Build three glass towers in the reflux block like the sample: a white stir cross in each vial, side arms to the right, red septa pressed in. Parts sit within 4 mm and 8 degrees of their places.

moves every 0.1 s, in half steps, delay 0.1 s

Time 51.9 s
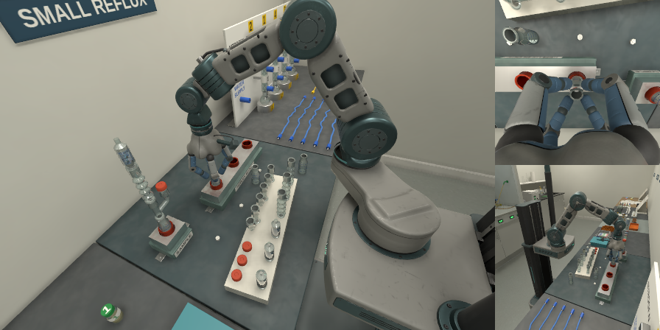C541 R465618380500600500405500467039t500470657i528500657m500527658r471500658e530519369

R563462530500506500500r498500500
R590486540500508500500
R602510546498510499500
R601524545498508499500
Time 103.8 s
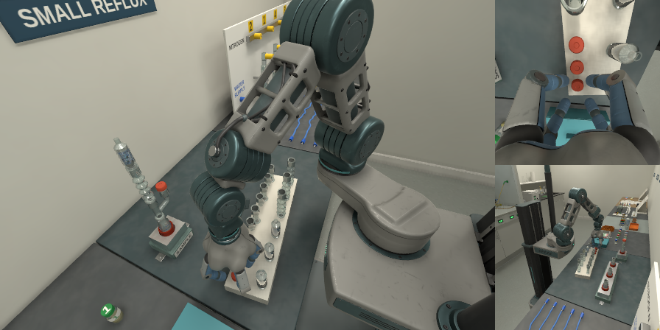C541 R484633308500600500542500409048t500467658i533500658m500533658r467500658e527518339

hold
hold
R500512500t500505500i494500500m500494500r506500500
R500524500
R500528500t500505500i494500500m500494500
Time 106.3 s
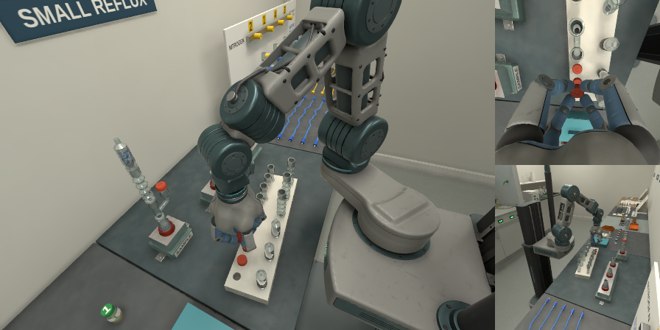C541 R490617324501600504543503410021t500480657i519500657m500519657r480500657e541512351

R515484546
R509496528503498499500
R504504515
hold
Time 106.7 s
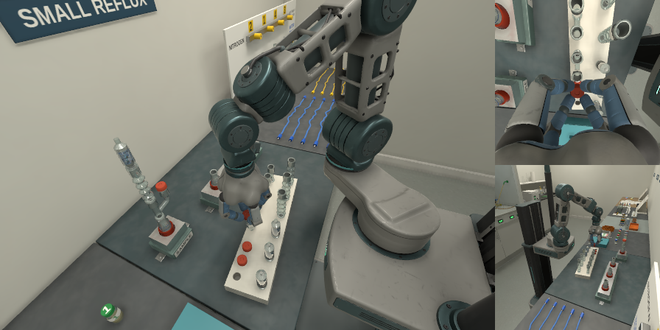C541 R493613334502600506544505410021t500480657i519500657m500519657r480500657e548510355

R500504500
hold
R500502500
R500502500
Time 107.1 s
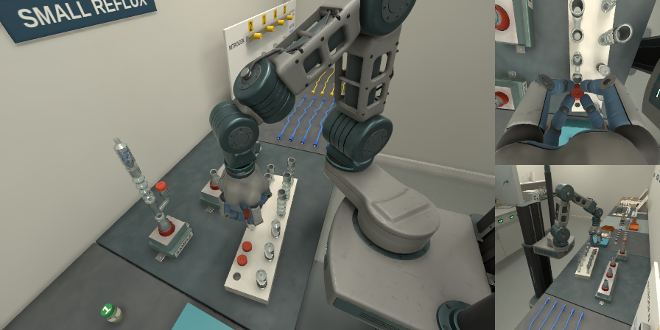C541 R493614335502600507544505410021t500480657i519500657m500519657r480500657e548511355

R500502500
hold
hold
R502512505
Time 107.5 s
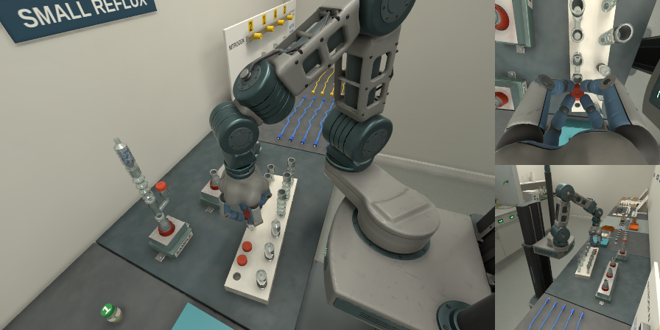C541 R493614335502600507544505410021t500480657i519500657m500519657r480500657e548511355

R504522511
R504522511
R502516505
R501512503
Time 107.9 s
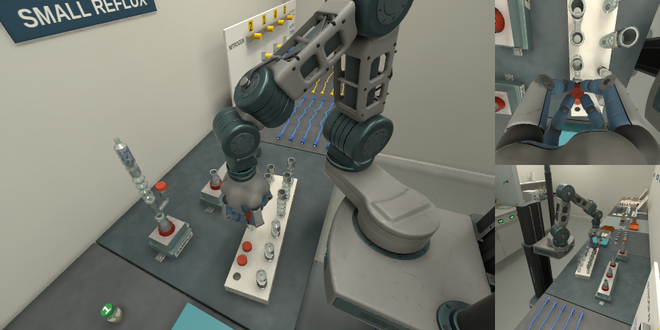C541 R494618337502600507544505410021t500480657i520500657m500519657r480500657e546511355

R499512502
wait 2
R502502501
hold
R502504501t500514493i477500487m500476486r524500487
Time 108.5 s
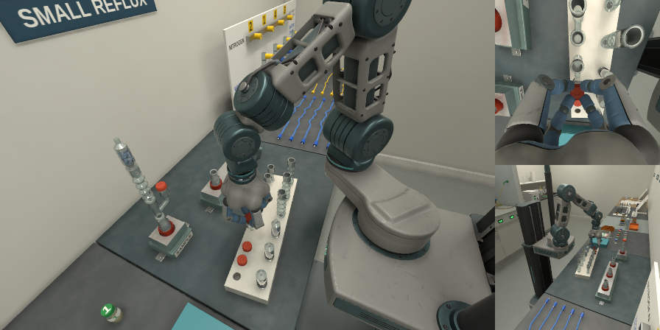C541 R494620337502600506544505410021t500480657i520500657m500519657r480500657e546511355

R501512503t500522487i466500477m500465476r534500477
R501522503t500524486i464500475m500463474r537500475
R503526503r537500474
R502524505i464500475m500463474
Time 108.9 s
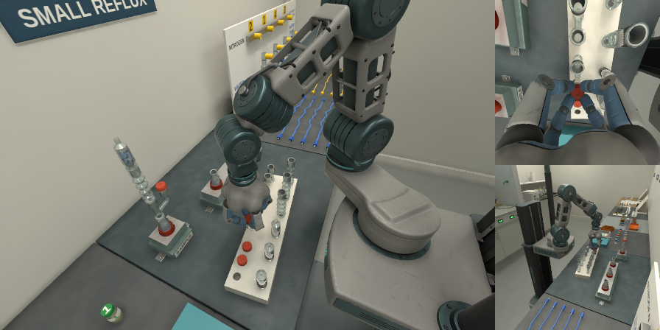C541 R494622336502600506544505411020t500480656i519500657m500519657r480500657e545511354

R504526506
R503526508
R503520508
hold
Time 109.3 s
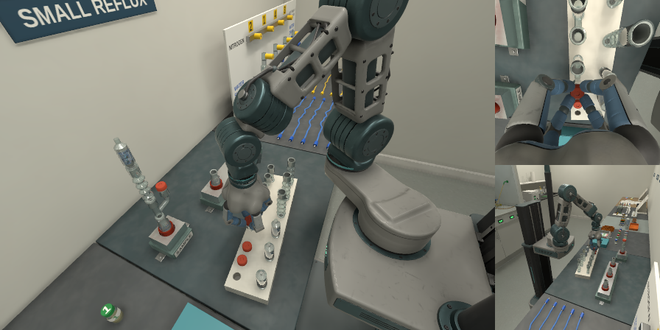C541 R494623336501600506544505410020t500480656i519500656m500519657r480500657e544512354

R503510503
R503500503
R501498503
hold
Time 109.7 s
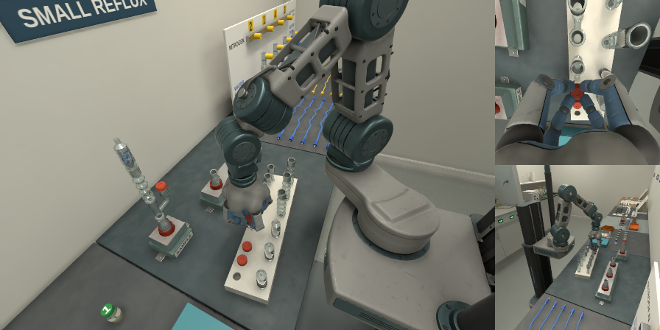C541 R494622337502600506544505410020t500480656i519500657m500519657r480500657e544512354

hold
R500486500t500522487i466500477m500465476r535500477
R500470500500504500500t500520489i469500480m500468479r531500480
R498444499502520501500t500518491i471500483m500471482r529500483
R497422503501540503500t500517491i473500484m500473483r527500484
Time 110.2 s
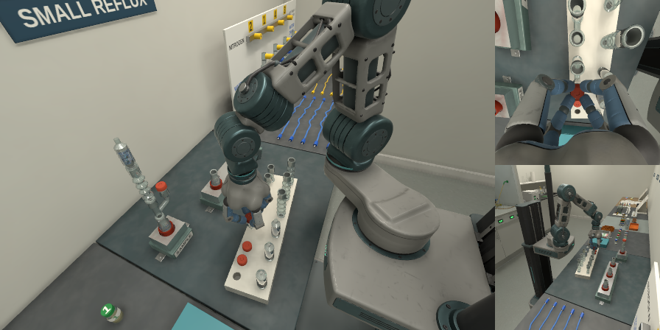C541 R494619337502600506543505410020t500480656i519500657m500519657r480500657e546511355

R494412513500566504500t500516492i474500485m500474485r526500485
R490416528500590504500t500515493i475500486m500475486r525500486
R483430538500602504500i476500486m500476486r524500486
R480444546500604504500t500514493i476500487r524500487
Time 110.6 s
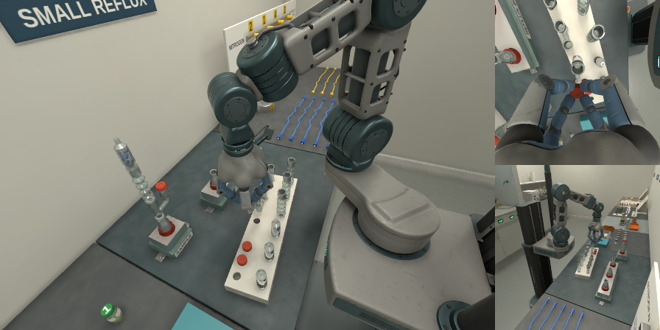C541 R493602340502600506498506400021t500480656i520500657m500519657r480500657e554509359

R479458552500604504500i477500487m500477487r523500487
R478470558499604506500
R478480560500604504500
R478486560500602504500
